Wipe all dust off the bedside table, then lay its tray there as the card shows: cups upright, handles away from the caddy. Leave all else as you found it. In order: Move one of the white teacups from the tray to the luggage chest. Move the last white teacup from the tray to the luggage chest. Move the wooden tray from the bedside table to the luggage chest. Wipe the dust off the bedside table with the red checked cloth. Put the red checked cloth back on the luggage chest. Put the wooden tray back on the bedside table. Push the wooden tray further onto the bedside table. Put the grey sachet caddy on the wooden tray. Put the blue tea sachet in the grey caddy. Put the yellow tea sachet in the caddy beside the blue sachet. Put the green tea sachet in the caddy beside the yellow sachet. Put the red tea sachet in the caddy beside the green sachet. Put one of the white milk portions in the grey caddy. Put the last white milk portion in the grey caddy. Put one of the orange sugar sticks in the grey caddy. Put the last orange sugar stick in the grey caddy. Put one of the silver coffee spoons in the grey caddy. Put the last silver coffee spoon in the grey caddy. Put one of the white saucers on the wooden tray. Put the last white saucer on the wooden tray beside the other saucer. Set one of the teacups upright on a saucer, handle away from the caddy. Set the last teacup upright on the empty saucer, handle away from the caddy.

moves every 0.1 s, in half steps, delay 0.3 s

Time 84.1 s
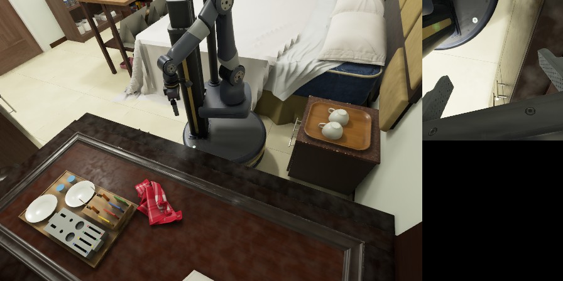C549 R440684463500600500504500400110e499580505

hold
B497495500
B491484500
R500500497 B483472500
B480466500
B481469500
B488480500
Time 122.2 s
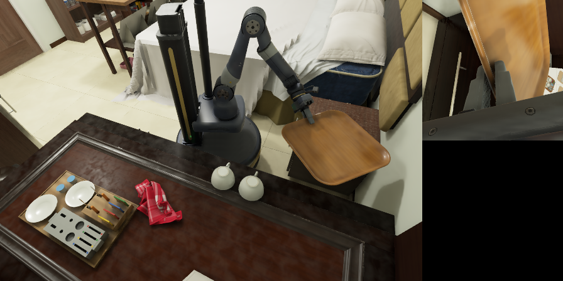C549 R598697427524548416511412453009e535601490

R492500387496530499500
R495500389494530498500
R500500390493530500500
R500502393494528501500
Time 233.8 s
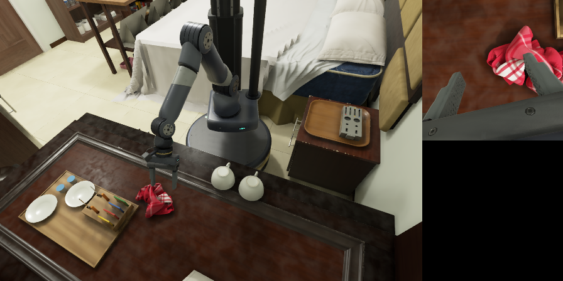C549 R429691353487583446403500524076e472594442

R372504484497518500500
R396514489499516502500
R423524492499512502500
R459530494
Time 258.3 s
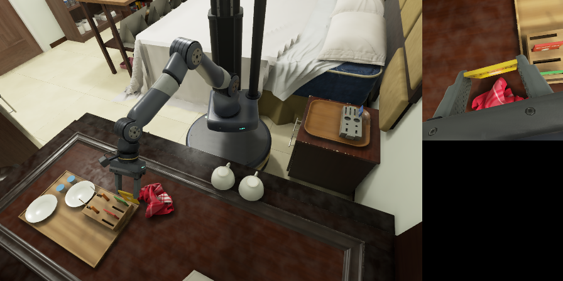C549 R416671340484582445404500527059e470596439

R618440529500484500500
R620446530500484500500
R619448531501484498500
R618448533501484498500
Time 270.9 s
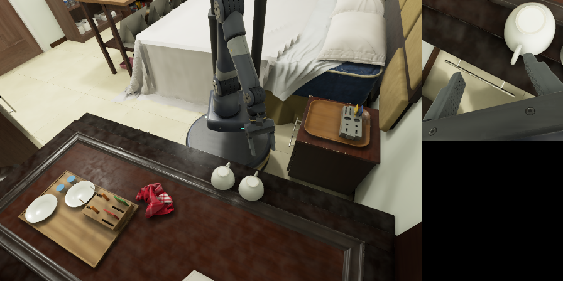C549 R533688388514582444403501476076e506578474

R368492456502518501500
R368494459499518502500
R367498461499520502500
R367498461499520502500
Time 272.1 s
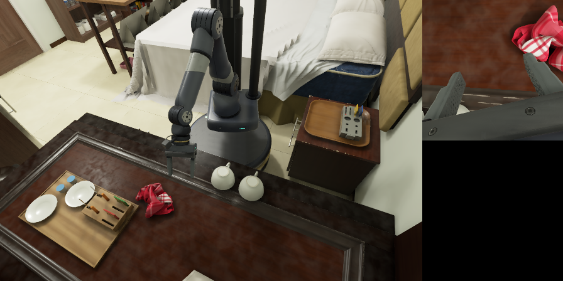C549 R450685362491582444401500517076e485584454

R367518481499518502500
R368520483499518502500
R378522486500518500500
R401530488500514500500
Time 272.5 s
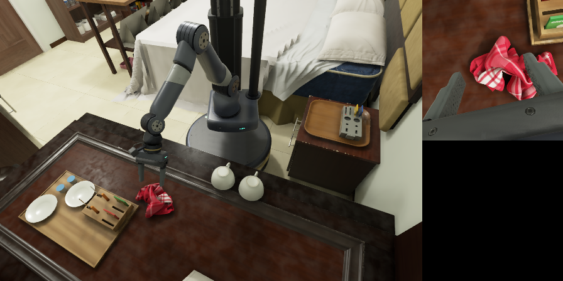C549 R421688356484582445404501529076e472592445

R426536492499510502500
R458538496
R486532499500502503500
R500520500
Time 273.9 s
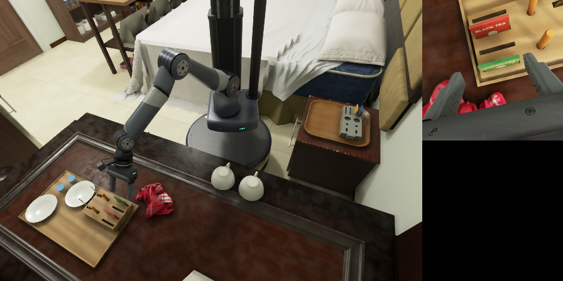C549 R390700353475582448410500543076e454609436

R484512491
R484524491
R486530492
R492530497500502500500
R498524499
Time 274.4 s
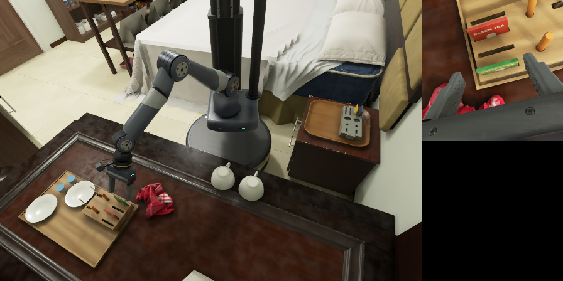C549 R388702352475582448410501544076e453610435

R503514500
R502506501499500502479
R499502502
hold
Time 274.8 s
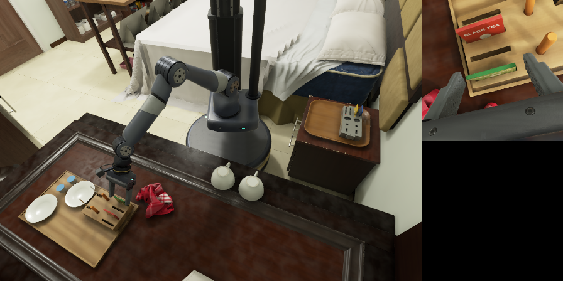C549 R386708350475582449410501545076e450615433

R500500500
hold
hold
R502496501
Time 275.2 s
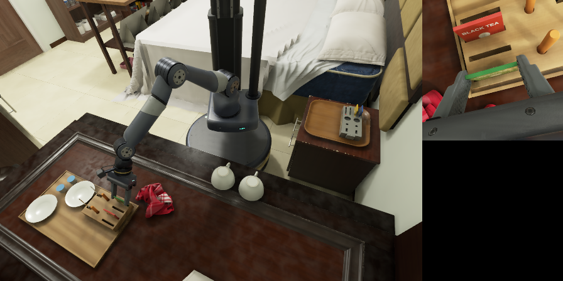C549 R386709350474582448410500545060e450615432

R502484501
R500468500
R502452501
R504446505
R504452508
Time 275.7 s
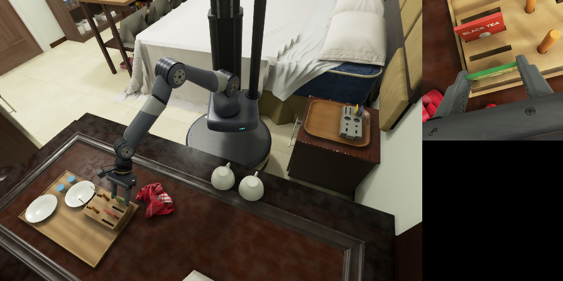C549 R386708350474582448410500545059e450615433

R502464507
R502480504
R502492501
hold
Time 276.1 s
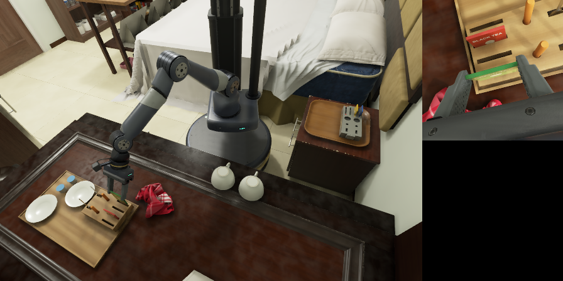C549 R387698351474582448410500545059e453610435

hold
R517494500500498500500
R537490500500494500500
R563486500500492500500
R582484501500490500500
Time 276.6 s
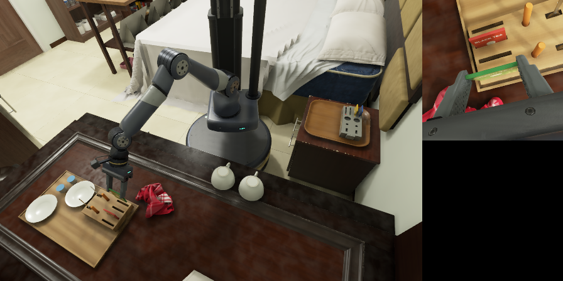C549 R387696351474582448410500545059e454609436

R604478501500488500500
R623474502501484498500
R632476504501484498500
R635478506500482500500
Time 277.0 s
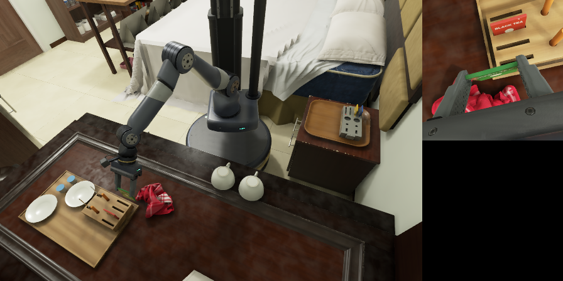C549 R399693351477582447408500540059e460603438

R630480507500482500500
R630480507501482498500
R630484510501482498500
R632484514498482499500
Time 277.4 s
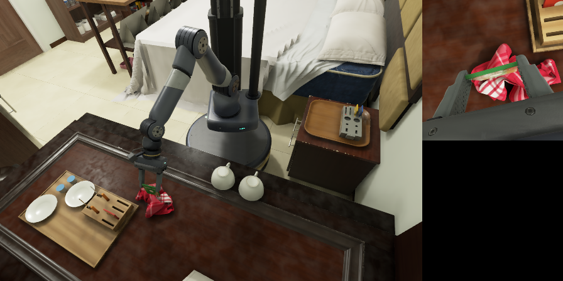C549 R427688353483582445404500529059e474592443

R635484516498482499500
R632486517501482498500
R630488523501482498500
R630488530501482498500
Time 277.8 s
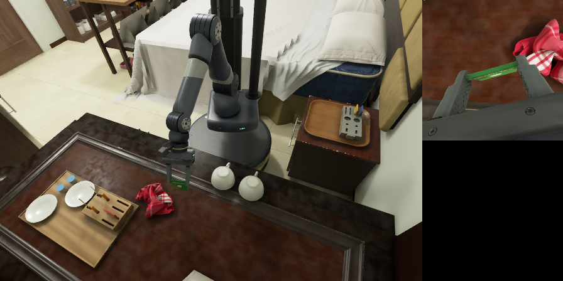C549 R455685355491582443401500516059e486585450

R629488531500482500500
R628488529500480500500
R629490531501480498500
R628492536500482497500
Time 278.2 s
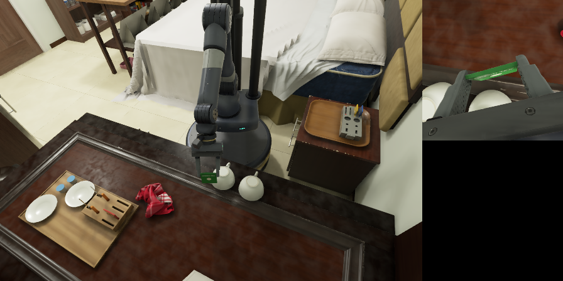C549 R483682360498582443400500503059e496581459

R628494539500482497500
R629496541501480498500
R625498546500480500500
R623500552500480500500
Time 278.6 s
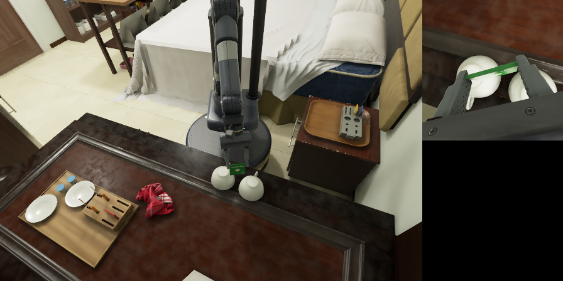C549 R511680368506582443401500489059e503579467

R622504554501480498500
R625506553501480498500
R625510556501482498500
R621512558501482498500
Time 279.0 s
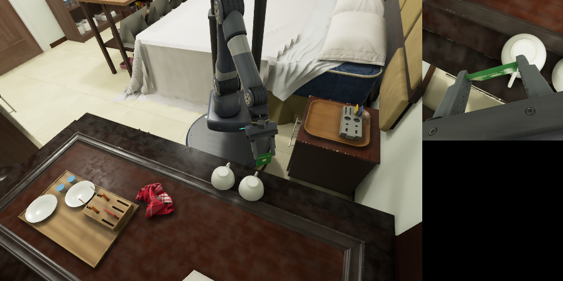C549 R541680380515582444404499473059e508578472

R622514564501480498500
R621514565501480498500
R617516567501480498500
R614518568500480500500
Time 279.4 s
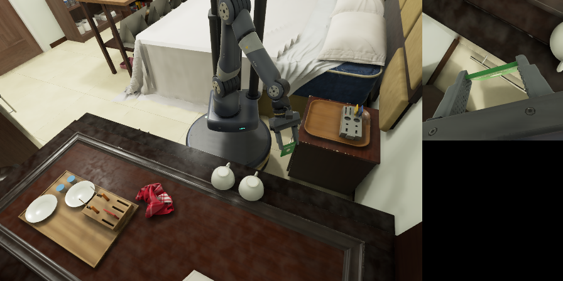C549 R564682391521582447407500462059e512578472

R610520573500482500500
R606522575501482498500
R604522575500480497500
R605524576501480498500
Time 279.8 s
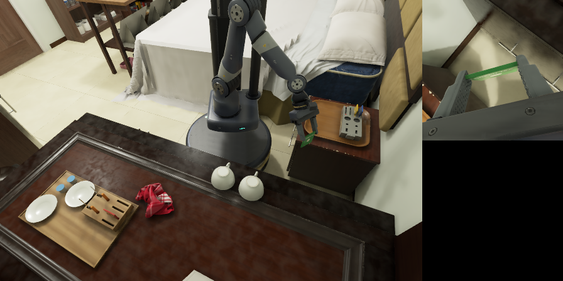C549 R589685405529582450414499449059e522580471

R603526580501482498500
R600528583501482498500
R597528588500482500500
R596528589500482500500
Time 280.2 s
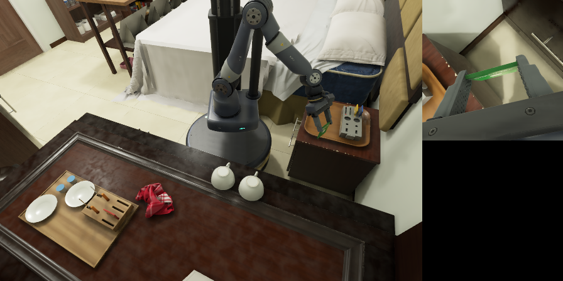C549 R615691425536582456423500437059e538585473

R596530592501482498500
R593530592501482498500
R590532593501482498500
R586536595501482498500
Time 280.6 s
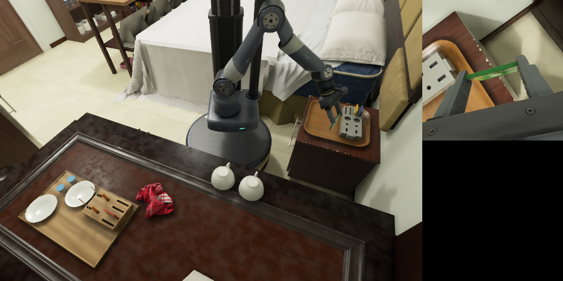C549 R633696441541582460430499428059e549590477

R584536595500482500500
R581534596500484500500
R580536597501484498500
R575536596500484497500
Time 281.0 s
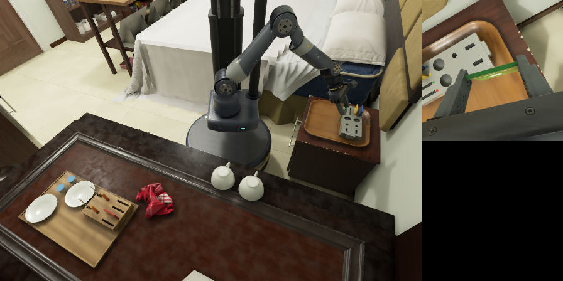C549 R654705465546582467441500419059e565602486

R574536595501484498500
R569536592501484498500
R555542576501486498500
R539548554500490500500
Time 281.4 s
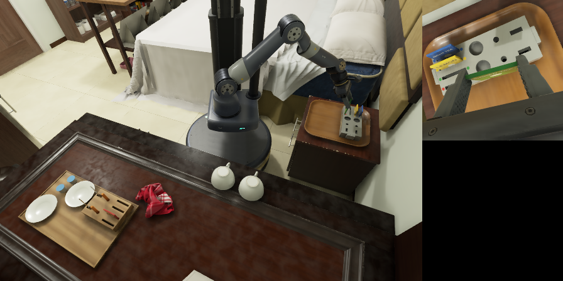C549 R671713486550582472451500413059e576616496

R523546530
R510536510
R502518501
R498506499
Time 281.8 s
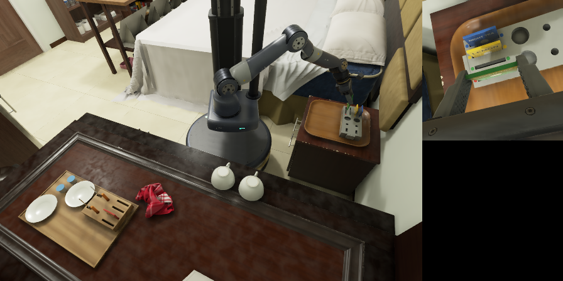C549 R681721500552582476459500409059e582626501

hold
hold
hold
hold
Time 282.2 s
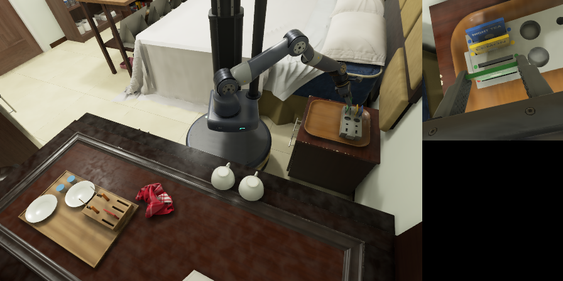C549 R683727502552582477459500409059e583631502

hold
R497498498
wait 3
R509498494498500496500
R522500491497500490500
R526502489496500489500
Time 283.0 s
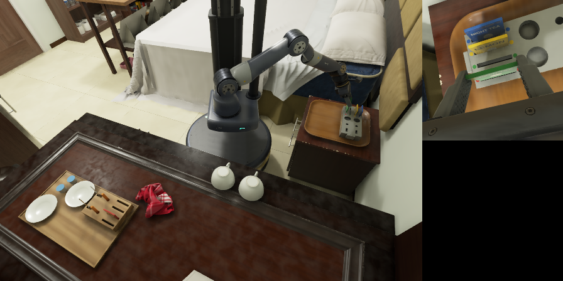C549 R682727502552582477459500409059e583630502

R522500491496500489500
R514502495
R506506499
hold
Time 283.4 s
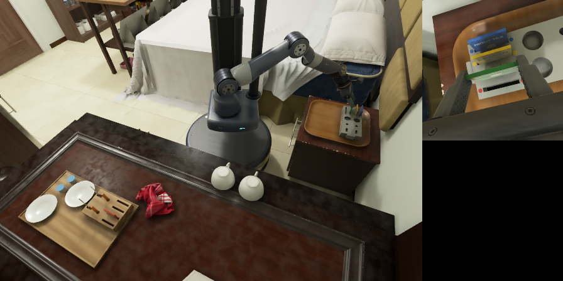C549 R687727500557578475459500409059e584633502

R498500499
hold
hold
R497498500500502500500
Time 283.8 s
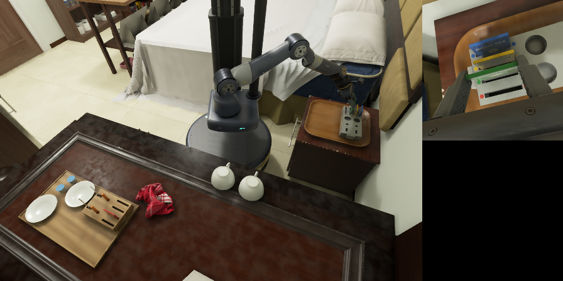C549 R688728500558577474459500409059e585635502

R494498501
R494500501
hold
R500506500
R500512500
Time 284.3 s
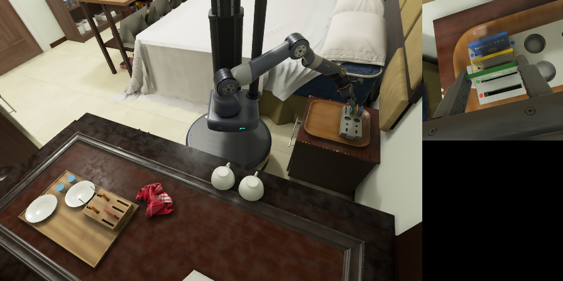C549 R688728500558577474458500409059e585635502

hold
R498502499500500500500
hold
hold
